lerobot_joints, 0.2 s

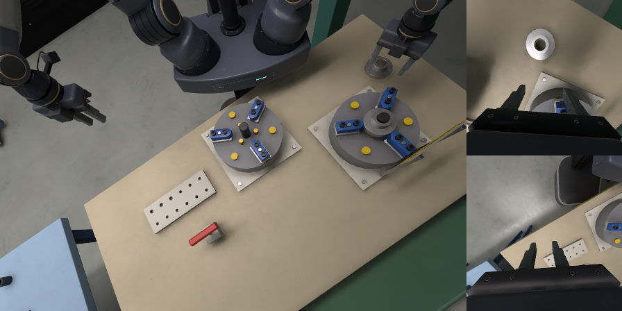R joints 12 -3 -18 111 -20 63 -22, 300 -418 292, 0 1 -100, 1 100 1, 32. L joints 51 12 -1 127 -25 29 -76, 235 435 136, 0 -1 -100, 72 70 0, 76. Torso joints 589. Base. Camera 638 22 763, -31 -14 -94, 13 97 -19
{"right_j1.pos": 12.4, "right_j2.pos": -3.0, "right_j3.pos": -18.1, "right_j4.pos": 111.1, "right_j5.pos": -20.0, "right_j6.pos": 62.9, "right_j7.pos": -22.1, "right_grip.pos": 29, "left_j1.pos": 50.5, "left_j2.pos": 11.5, "left_j3.pos": -0.5, "left_j4.pos": 126.7, "left_j5.pos": -25.5, "left_j6.pos": 28.5, "left_j7.pos": -75.8, "left_grip.pos": 70, "t1.pos": 589.0, "forward.pos": 0.0, "left.pos": 0.0, "turn_left.pos": 0.0}

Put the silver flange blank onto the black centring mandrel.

{"right_j1.pos": 12.4, "right_j2.pos": -3.0, "right_j3.pos": -18.0, "right_j4.pos": 111.1, "right_j5.pos": -20.0, "right_j6.pos": 62.9, "right_j7.pos": -22.1, "right_grip.pos": 29, "left_j1.pos": 59.3, "left_j2.pos": 15.7, "left_j3.pos": -2.5, "left_j4.pos": 127.1, "left_j5.pos": -24.2, "left_j6.pos": 21.1, "left_j7.pos": -85.7, "left_grip.pos": 70, "t1.pos": 589.0, "forward.pos": 0.0, "left.pos": 0.1, "turn_left.pos": 0.0}
